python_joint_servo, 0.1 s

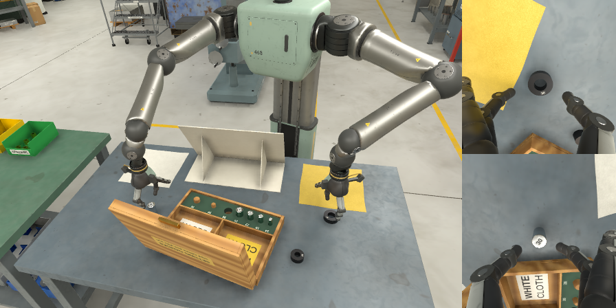R joints 84 14 -127 44 -57 22 -59, 670 -235 83, 0 0 -100, -99 -14 0, 56, tips 0 -38 145, 23 101 131, 0 36 146, -23 101 131. L joints 76 72 -116 117 -56 -21 -8, 346 366 63, 0 0 -100, 75 66 0, 78, tips 0 49 144, 23 -103 129, 0 -47 147, -23 -103 129. Torso joints 908. Base. Camera 1169 538 919, -64 -47 -61, -55 83 -7
right.servo_j([1.470, 0.242, -2.214, 0.774, -0.996, 0.378, -1.033])
right.gripper.move(0.056)
right.move_thumb(0.000, -0.038, 0.145)
right.move_index(0.023, 0.101, 0.131)
right.move_middle(0.000, 0.036, 0.146)
right.move_ring(-0.023, 0.101, 0.131)
left.servo_j([1.330, 1.249, -2.017, 2.045, -0.982, -0.360, -0.147])
left.gripper.move(0.078)
left.move_thumb(0.000, 0.049, 0.144)
left.move_index(0.023, -0.103, 0.129)
left.move_middle(0.000, -0.047, 0.147)
left.move_ring(-0.023, -0.103, 0.129)
torso.move(0.908)
base.move(0.000, 0.000, 0.000)

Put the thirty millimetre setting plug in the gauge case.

right.servo_j([1.459, 0.234, -2.218, 0.759, -0.990, 0.382, -1.035])
right.gripper.move(0.052)
right.move_thumb(0.000, -0.036, 0.145)
right.move_index(0.023, 0.102, 0.130)
right.move_middle(0.000, 0.033, 0.146)
right.move_ring(-0.023, 0.102, 0.130)
left.gripper.move(0.079)
left.move_index(0.023, -0.104, 0.129)
left.move_middle(0.000, -0.048, 0.147)
